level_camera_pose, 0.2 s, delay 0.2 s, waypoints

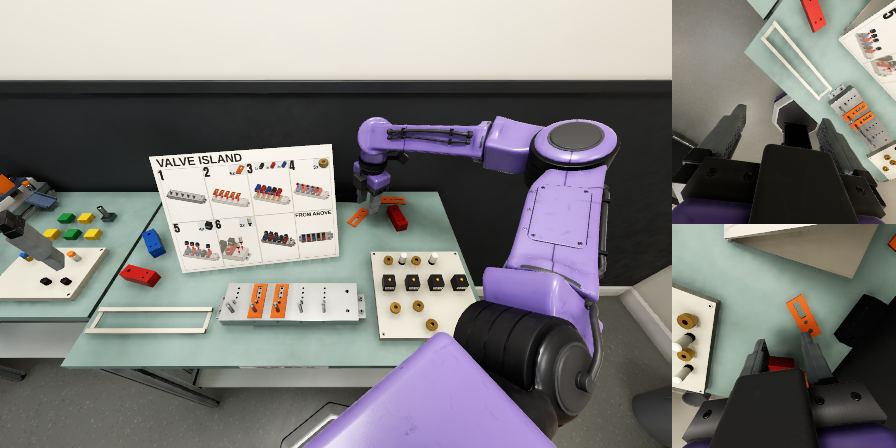R 90 514 529, 0 100 -1, -54 1 84, 44. L -447 310 177, 0 100 0, 83 0 56, 94. Base. Head -34 49. Camera 605, 0 75 66, 100 0 0
R523628382500600499446501584044 L388577294500600500583500556094 B500500500 E500500

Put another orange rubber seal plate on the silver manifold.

R520640392500600500429500571044 E501500
